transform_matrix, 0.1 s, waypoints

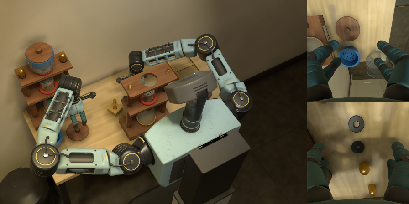R 492 -32 44, 0 0 -100, 98 -18 0, 112, tips 18 -66 131, 19 66 131, -19 66 131, -19 -66 131. L 400 294 191, 0 -1 -100, -100 9 0, 64, tips 18 40 131, 19 -40 131, -19 -40 131, -19 40 131. Camera -500 546 1671, 46 -32 -83, -50 -87 6
right matrix: 0.175 0.984 -0.002 0.492 0.984 -0.175 -0.005 -0.032 -0.005 -0.001 -1.000 0.044; gripper: 0.112; thumb: 0.018 -0.066 0.131; index: 0.019 0.066 0.131; middle: -0.019 0.066 0.131; ring: -0.019 -0.066 0.131
left matrix: -0.088 -0.996 0.000 0.400 -0.996 0.088 -0.009 0.294 0.009 -0.001 -1.000 0.191; gripper: 0.064; thumb: 0.018 0.040 0.131; index: 0.019 -0.040 0.131; middle: -0.019 -0.040 0.131; ring: -0.019 0.040 0.131

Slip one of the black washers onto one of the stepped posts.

right matrix: 0.176 0.984 0.003 0.493 0.984 -0.176 -0.002 -0.032 -0.001 0.003 -1.000 0.042
left matrix: -0.099 -0.995 -0.001 0.399 -0.995 0.099 -0.005 0.294 0.005 0.000 -1.000 0.191; thumb: 0.018 0.041 0.131; index: 0.019 -0.041 0.131
